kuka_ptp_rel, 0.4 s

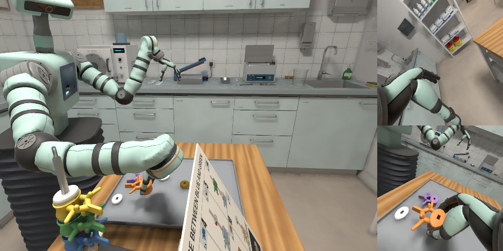R joints 27 62 -3 64 154 -139 -13, 390 -470 922, -38 13 -92, 34 94 -1, 39, tips 13 13 105, 17 64 105, 3 64 105. L joints 64 -14 25 108 43 -160 55, 535 167 1108, 0 0 -100, -100 0 0, 81, tips 13 10 103, 18 -89 104, 3 -90 105. Torso joints 272. Base. Camera 417 -988 1305, 17 91 -37, 98 -19 -1

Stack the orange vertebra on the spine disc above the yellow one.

R: PTP_REL {A1 -12.60, A2 4.48, A3 13.02, A4 17.09, A5 -2.76, A6 13.95, A7 11.05}
R: GRIP(23.9)
L: PTP_REL {A1 0.07, A2 0.09, A3 0.02, A4 -0.15, A5 0.02, A6 0.06, A7 0.01}
